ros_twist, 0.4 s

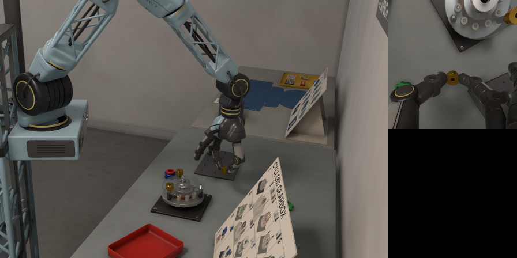R 635 -109 118, -1 0 -100, -56 83 1, 17, tips 0 -21 176, 30 105 171, 0 20 179, -30 105 171. Camera 334 -1448 792, 13 92 -37, 99 -12 5

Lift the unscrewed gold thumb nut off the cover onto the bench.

twist: {linear: {x: 0.127, y: 0.094, z: -0.051}, angular: {x: 0.01, y: 0.01, z: -1.63}}
gripper: {position: 0.003}
thumb: {thumb_x: 0.000, thumb_y: 0.000, thumb_z: 0.000}
index: {index_x: 0.000, index_y: -0.014, index_z: 0.007}
middle: {middle_x: 0.000, middle_y: 0.000, middle_z: 0.000}
ring: {ring_x: 0.000, ring_y: -0.014, ring_z: 0.007}
